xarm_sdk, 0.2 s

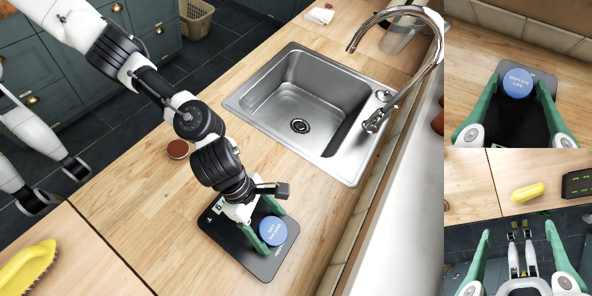R 510 -50 1164, 0 0 -100, 0 -100 0, 124. L 939 308 950, 63 11 -77, 18 -98 0, 86. Camera 896 118 1500, -29 45 -84, 78 62 6
right.set_servo_cartesian([510.3, -50.1, 1163.9, 180.0, 0.0, 0.0])
right.set_gripper_position(850)
left.set_servo_cartesian([939.5, 307.9, 950.0, -179.9, -39.9, 10.1])
left.set_gripper_position(593)

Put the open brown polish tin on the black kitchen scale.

right.set_servo_cartesian([510.2, -50.2, 1163.9, 180.0, 0.0, 0.0])
left.set_servo_cartesian([939.5, 307.5, 950.4, -179.9, -40.0, 10.1])
